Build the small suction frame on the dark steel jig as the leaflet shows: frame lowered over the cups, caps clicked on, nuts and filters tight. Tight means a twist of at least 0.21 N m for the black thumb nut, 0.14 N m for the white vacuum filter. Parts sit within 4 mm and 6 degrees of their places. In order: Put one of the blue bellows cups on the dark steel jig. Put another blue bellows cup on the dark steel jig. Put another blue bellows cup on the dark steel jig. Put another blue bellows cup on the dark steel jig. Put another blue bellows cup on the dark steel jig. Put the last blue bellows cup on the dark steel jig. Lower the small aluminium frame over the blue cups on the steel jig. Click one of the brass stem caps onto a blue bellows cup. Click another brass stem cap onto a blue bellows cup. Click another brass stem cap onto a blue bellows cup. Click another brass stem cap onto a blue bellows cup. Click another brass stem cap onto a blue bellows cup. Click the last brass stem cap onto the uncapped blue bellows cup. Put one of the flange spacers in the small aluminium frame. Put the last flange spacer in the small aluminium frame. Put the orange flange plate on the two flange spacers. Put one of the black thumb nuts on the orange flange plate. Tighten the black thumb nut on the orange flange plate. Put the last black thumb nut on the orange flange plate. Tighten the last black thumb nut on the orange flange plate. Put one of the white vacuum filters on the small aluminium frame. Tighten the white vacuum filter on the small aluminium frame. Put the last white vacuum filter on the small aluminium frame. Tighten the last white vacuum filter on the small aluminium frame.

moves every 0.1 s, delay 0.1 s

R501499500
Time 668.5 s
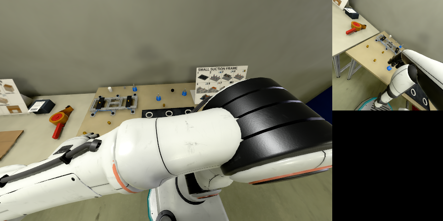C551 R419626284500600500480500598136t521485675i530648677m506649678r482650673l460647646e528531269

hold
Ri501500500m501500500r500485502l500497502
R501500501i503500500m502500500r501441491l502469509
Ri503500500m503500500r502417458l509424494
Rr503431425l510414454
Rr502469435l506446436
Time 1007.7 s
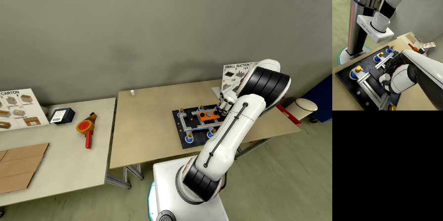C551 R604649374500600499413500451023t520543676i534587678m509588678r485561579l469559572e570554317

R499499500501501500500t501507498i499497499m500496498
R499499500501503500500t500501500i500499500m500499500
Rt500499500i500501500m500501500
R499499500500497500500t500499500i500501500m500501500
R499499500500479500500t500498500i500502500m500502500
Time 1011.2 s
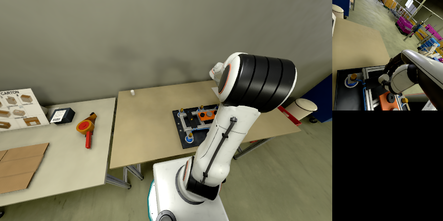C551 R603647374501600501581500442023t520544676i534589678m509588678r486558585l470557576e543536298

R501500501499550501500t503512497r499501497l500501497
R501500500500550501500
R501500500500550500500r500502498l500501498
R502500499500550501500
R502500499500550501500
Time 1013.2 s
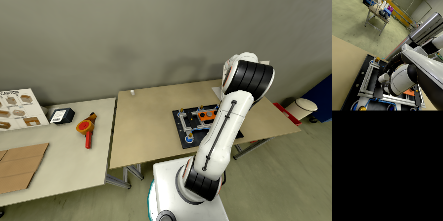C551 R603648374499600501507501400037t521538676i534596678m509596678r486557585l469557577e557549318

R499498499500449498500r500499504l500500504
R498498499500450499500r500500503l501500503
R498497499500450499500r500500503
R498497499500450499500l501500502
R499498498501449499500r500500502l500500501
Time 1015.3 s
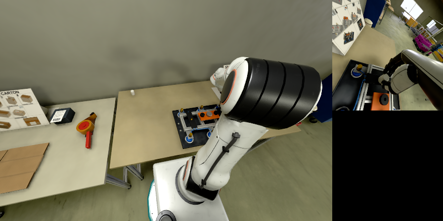C551 R603647373500600501595500469024t521544676i533589678m509589678r486557588l470557579e541534292

R500501501499550501500t501512497i499494498m499493497r499501496l500500497
R500501501499550501500r499501496l500500497
R501501500499550501500r500501496l500501497
R501501500500549501500r500501497l500501497
R501500500500550501500
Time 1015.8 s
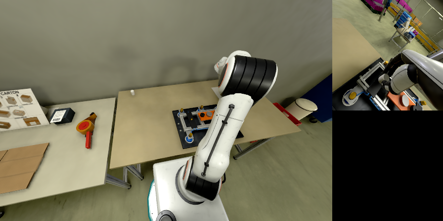C551 R603648374501600501539500408023t521544676i533589678m508588678r486558582l469558574e549542311

R501500500500551501500m500493498r499502498l500501498
R501500500500550501500
R501500499500550501500
R501501499501550501500t502511497r500502499
R501500499501549501500
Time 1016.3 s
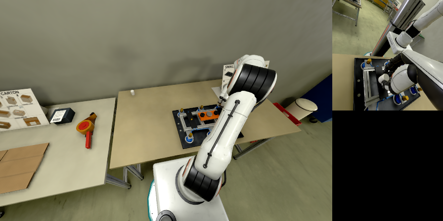C551 R604648374501600499439500421023t521544676i533589678m508588678r486560580l469559572e566554320

R501500499501537501500
R500500499502522501500t501510498i499495499m500494498
R500500499502512500500t500504499i500498499m500497499
Rt500499500i500501500m500501500r500499500
R500500500501486500500t500499500
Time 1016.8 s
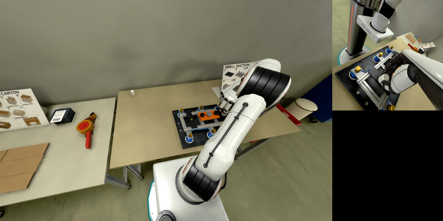C551 R604648374500600499412500452024t521544676i534589678m509589678r486561579l469559572e570553317

R500500500501464500500t500498500i500502500m500502500
R499501500500452500500t500498500i500502500m500502500r500501500
R499500500500449500500t500496500i500504500m500505500r500500501l500500501
R499499500499449499500t500496500i500504500m500506500r500499502l500499502
R499498500499449499500m500504500r500497508l501497507
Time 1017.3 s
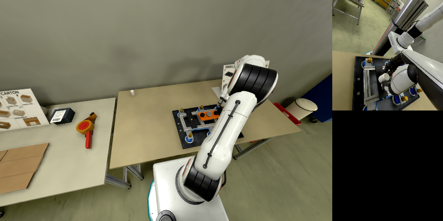C551 R604648374499600501476501403034t521539676i534594678m508595678r486560581l468559573e561552320

R499498499499449499500r500498506l501498505
R500498498500450499500t500499500i500501500l501498507
R499498499500450499500r500500503l501499506
R499498499500449498500
R499498499500449498500r500500503
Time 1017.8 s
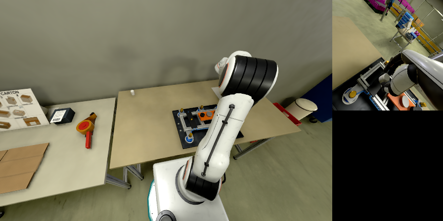C551 R604648374499600500566501425038t521537676i534596678m508596678r486558589l470556583e547540307

R499497498500450499500r500500503l500500502
R499497498500450499500
R499498499501451499500r500500503
R499499499501462499500r500499502
R499498499501477499500i500499500m500498499
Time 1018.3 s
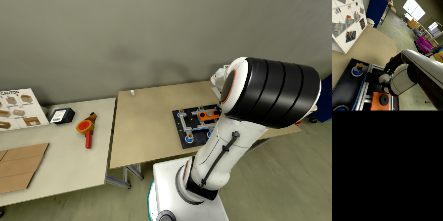C551 R603648374500600499600500502038t521537676i534596678m508596678r486557593l469556585e539532285

R500499500501488500500t500504500i500496500m500495499
R500499500501494500500m500495500
Ri500495500m500496500
Rt500503500i500495500m500496500
Ri500495500m500495500
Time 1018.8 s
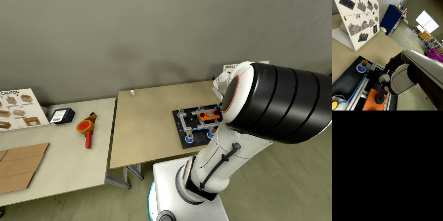C551 R603648374500600500599500515028t521541676i534590678m508590678r486557593l469556585e538531281

Rt500503500i500495500m501500500
Rt501500500i500499500m501500500
Rt501506499i499498499m500497499r499501498l501500498
R500500499500501500500t501509498i499497498m499495498r500500496l501501496
R500500499500516500500i499496499r500500496
R499499500500535500500i499495499m500495498r500500496l501501496
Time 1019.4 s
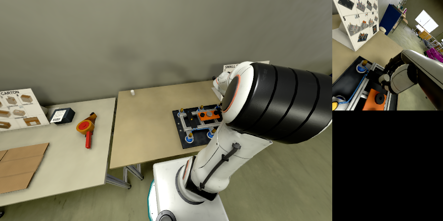C551 R603648374500600500599500511024t522543676i534588678m509589678r486557591l470556582e538531281

R499499501500546500500t500509498i499494499r500500496l501501496
R500500501499549500500t500511497i499493498m500494498r500501496
R500500500499550501500t501512497i499493498m500493498r500501496l500501497
R500500500499550501500r500501496l500501497
R500500500499550501500r499501496l500501497
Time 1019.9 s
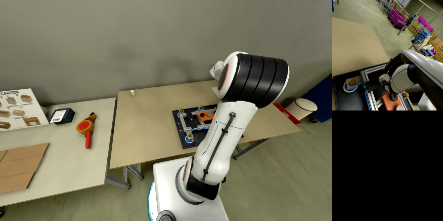C551 R603648374501600501571500430023t521544676i534588678m509589678r486558584l470558577e545537302

R500500500499550501500r499501497l500501497
R500500500500549501500
R501500500500550501500r500502498l500501498
R501500499501550501500
R501500499501550501500
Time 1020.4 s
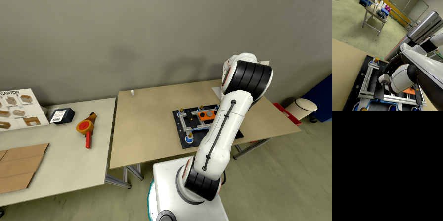C551 R604648374501600499484500401023t521544676i534588678m509589678r486560580l469560573e558550319

R500500499501549501500
R500500499501549501500
R500499499502539501500
R500499499502524501500t501511497i499494498r499501499
R500500499502513501500t500505499i499497499m500497499r500501500
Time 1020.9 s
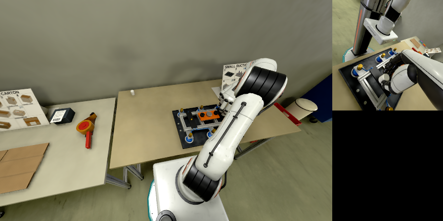C551 R604648374501600498415500448023t521544676i534588678m509588678r486560580l469560572e570554318

R500500499501506500500t500499500i500501500m500501500r500499500
R499499499501488500500i500501500r500499500
R499500500501465500500t500498500i500502500m500502500
R499500500500453500500t500498500i500502500m500502500
R499499500500449499500t500496500i500504500m500504500
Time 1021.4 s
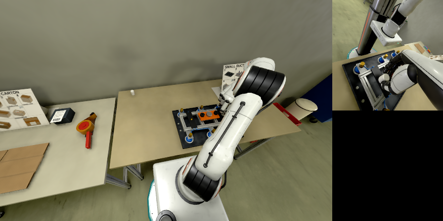C551 R604648374500600501433500426028t522541676i534590678m509591678r486560580l469560572e568554319

R499499499499449499500t500496500i500506500m500506500r500497504l501497504
R499499499499450499500m500504500r500498509l500498504
R499498500499449499500r500499507l501497508
R499497499499449499500r500500504l501499504
R499498499499449499500r500500503l500500502
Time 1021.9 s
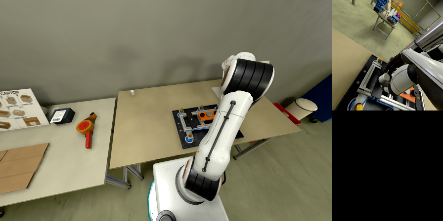C551 R603648374499600501522501402038t521537676i534596678m509596678r486557587l469556579e555547317

R499498499500449499500r500500503l500500502
R499498499500450499500r500500503
R499498498500450499500r500500503l501500502
R500498498501449499500r500500503l501500502
R500498498501450499500l501500502
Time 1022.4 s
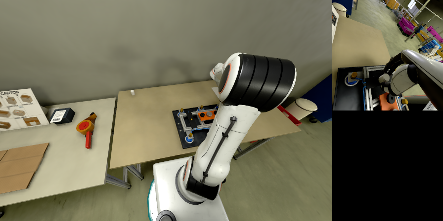C551 R603648374499600499592501462038t521537676i534596678m509596678r486557592l469556582e543536298

R499499498501461499500
R498499499501476499500i500498500m500498500l500499502
R499499500501488499500t500504500i500494500m500494500l500499501
R500499499501494499500
R500499499501497500500t500504500i499494500m500494500
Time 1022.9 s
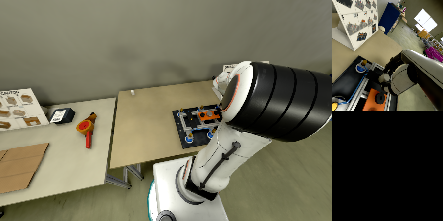C551 R603648373500600500599500514030t522540676i534592678m509591678r486557594l470555585e538531281

Rt500504500i499494500m500494500
Ri500497500m500494500
Rt500499500m500498499
Rt500505499i499496499m500497498r500500499l501500499
Rt501510497i499494498m499495497r500500496l501501496
Rt501514496i499492497m499493497
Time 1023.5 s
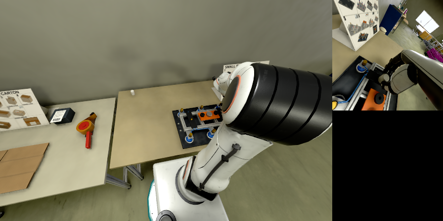C551 R603648373500600500599500515025t522542677i534589679m509588678r486557593l470555584e538531281

R499500500500514500500r500500496l501501496
R500499500500534500500i499492498m500492497r500500496l501501497
R500499500500546500500t501512497r500500496l501501497
R500499500499549500500i498492498r500501496l500501497
R500499501499550500500r500501496l500500497
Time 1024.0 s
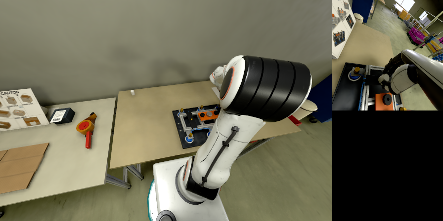C551 R603648373500600501593500464023t521543676i534587678m509587678r486557586l470557578e541533291

R500499501499550501500r499501496l500501497
R500499501499550501500
R500499501499550501500t502513497r499501497l500501497
R500499500500551501500
R501499500500550501500r500502498l500501498
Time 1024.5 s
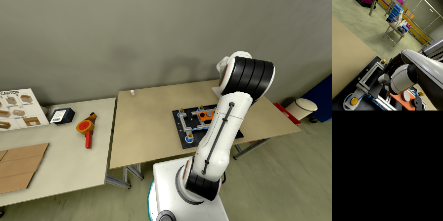C551 R603648374501600500515500401023t521543676i534588678m509587678r486559581l469559573e554547317

R501499500500550501500
R501499500501550501500
R501499499501550501500t503513497r499502499
R501499499501550501500
R501499499501540501500
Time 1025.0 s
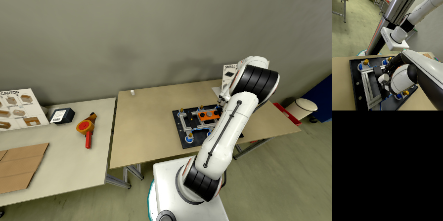C551 R604648374501600499435500424023t521543676i534588678m509587678r485561579l469560572e565554321

R501499498501526501500t503512497m500493498
R501499498502514500500t501506499i499496499m500497499
R501499498502507500500t500499500i500501500m500501500
R500499499501491500500
R500500499501468500500t501498500i500502500m500501500
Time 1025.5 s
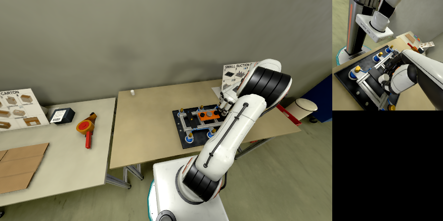C551 R604648374500600499415500447026t521542676i534589679m509589678r485561579l469560572e570554317

R499500500500453500500t500498500i500502500m500502500
R499498500500450499500t500497500i500503500m500503500
R499498500499449499500t500495500i500506500m500508499r500499502l500499502
R499498499499449499500t500497500m500506500r501497509l501497508
R499499500499449499500r500498506l501498505
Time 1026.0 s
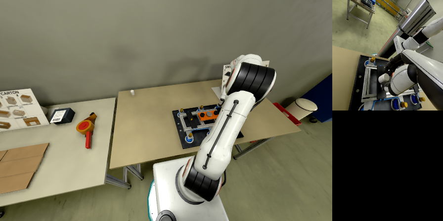C551 R604648374500600501482501402036t521537676i534594678m509595678r485560581l468559573e561552320

R498498499499449499500r501496506l501498508
R498498499499450499500r500497505l501499506
R499498499500450499500
R499498499501450499500r500500503
R499497499501450499500r500501502l500500501
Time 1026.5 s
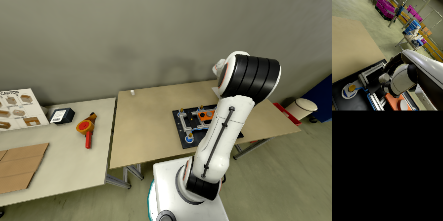C551 R603649374499600500576501435039t521537676i534596678m509597678r486556591l470556584e545538304

R499497498501449499500r500501502
R499498498501449499500
R499499498501459499500r500501501
R499499499501475499500i500498499m500499499
R499499500501487499500t500505500i500493499m500494499
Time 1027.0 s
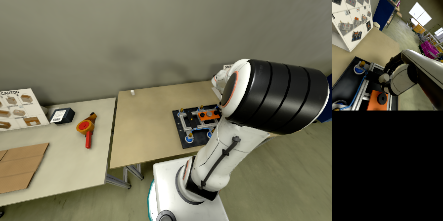C551 R603648374499600499600501509038t521537676i534596678m509597678r486557593l469556584e539532283

R500499499501493499500i500494500
Rm500496500
R500499499t500504500i500496500m500496500
Ri500499500m500496500
Rt500504500m500499500
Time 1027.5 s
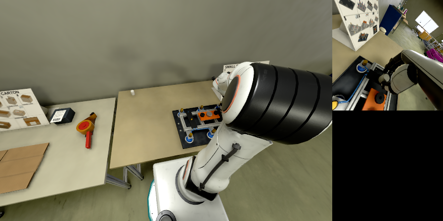C551 R603648373500600500599500515026t521543677i534590678m509590678r486557593l469556584e538531281

Rt500502499i499497499
Rt501507498i499494499m500497499r500500497l501500498
Rt501512497i499492498m500494498r500500496l501501496
R500499500500512500500t501510497i499493498r500500496
R500499500500532501500t501507498i499495498m500496498r500500496l501501496
R500499500500545500500t501509498i499494498r500500496l501501497
R500499500500549500500t501511497m499495498r500501496l501501497
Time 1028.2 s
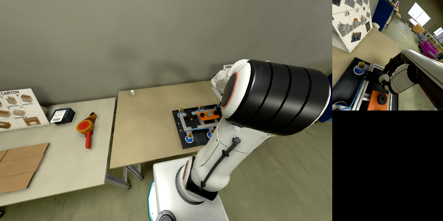C551 R603648373500600501599500483024t521543676i534588678m509589677r486557588l470557579e541533291

R500499500499550500500t501512497r499501496l500501497
R500499500499550501500i498494498r499501496l500500497
R501500500499550501500t501513497i498493498m500494498r499501496l500501497
R501500500500550501500r500501497l500501497
R500499500500549501500
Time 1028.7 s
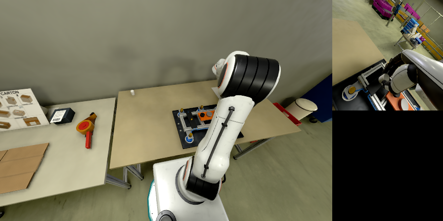C551 R603648374501600501552500414023t521544676i534588678m508589677r486558582l469558575e549542310

R501499499500550501500t502512497i499492498r500502498
R501499499500550501500
R500499499501550501500
R500500499501551501500
R500500499501549501500
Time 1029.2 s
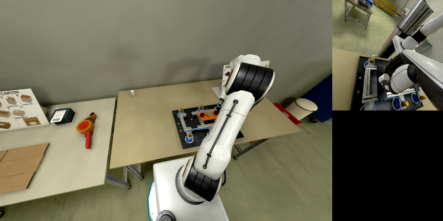C551 R604648374502600499460500408023t521544676i534588678m509589678r486560580l469559573e563553321

R500499499502541501500
R500499499502527501500
R500499499502515501500t501506499i499496499m500497499
R500499499502508501500t500501500i500501500m500500501
R499499499501492500500t500499500m500501500
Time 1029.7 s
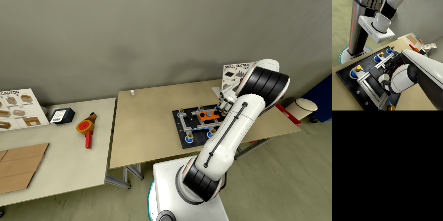C551 R604648374500600499412500452024t521544676i534588678m509589678r486560580l469559573e570553317

R499499500501469500500t500499500i500502500m500502500
R498500500500455500500t500498500i500502500m500502500
R498499500500450500500t500497500i500503500m500503500
R498499500499449499500t500495500i500506500m500505500r500500504l500499502
R499499499499450499500i499505500r500498505l501496505
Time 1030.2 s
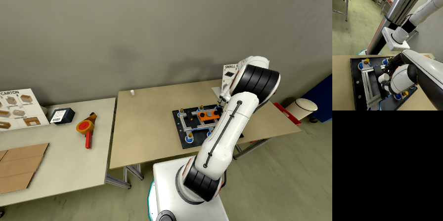C551 R603648374499600501462501408031t521540677i534592678m509593678r486560580l469559573e561552320

R499499499499450499500i499503500r500496507l501497507
R500499499499449498500r500498508l500499504
R500499499499449498500l500500502
R499498499500450499500r500501505l501500502
R499497499500450499500r500500503l501500502
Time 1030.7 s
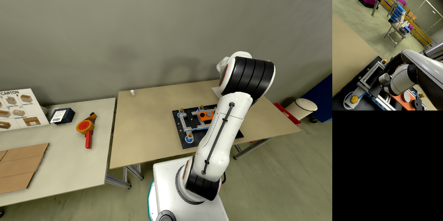C551 R604649374499600500554500416038t521537677i533597678m509596678r486557591l469556580e548541308

R499498498500450499500r500500503l500500502
R499499498500450499500l500500503
R499498498501450499500
R498498498501458499500
R498499498501473499500l501500501
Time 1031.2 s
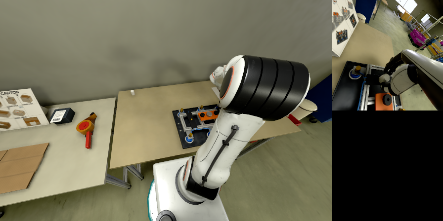C551 R603649374499600499600501493038t521537677i533597678m509596678r486557594l469556584e540532285

R499499499501485500500t500505500i500494500m500495500
R501499499501493500500
R501499499501497499500t500505500i500494500m500495500
Rt500504500i500494500m500495500
Rt500504500i500494500m500495500
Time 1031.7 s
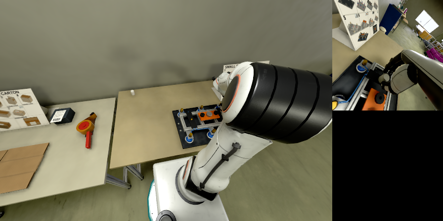C551 R603649373500600500599500515028t521542677i533591678m509591678r486557594l470556584e538531281

Rt500499500i500499499m500495500
Rt500505499i499496499m500498499r500500499
R499500500t501511497i499494498m500497498r500500496l500500497
Rt501515496i499491498m500495497l501500496
R500499500500510500500t501512497i499493498r500500496
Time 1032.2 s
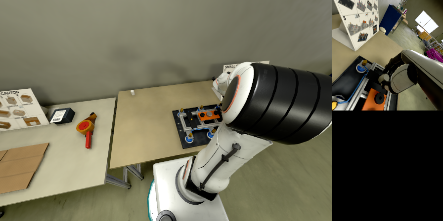C551 R603649373500600500599500515024t521543677i534589679m509589678r486557592l470556583e538531281

R500499501500530501500t501512497i499492498r500500496l501501496
R500499501500544501500t502514496r500500496
R500499501500549500500t502516495i498491497m500493497r500500496l500501497
R500499501499550500500t503518495i498491497m500492497r499501496l500501497
R501499501499550501500i498490497r499501496l500501497
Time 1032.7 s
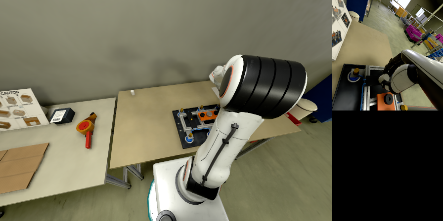C551 R603649373500600501591500458023t520544676i534588679m509588678r487557586l470557578e542535295

R501499500499550501500t504518495r500501496l500501497
R501499500499550501500r500501497l500501497
R501499500500550501500
R501499500500549501500r499502498
R501500500500549501500
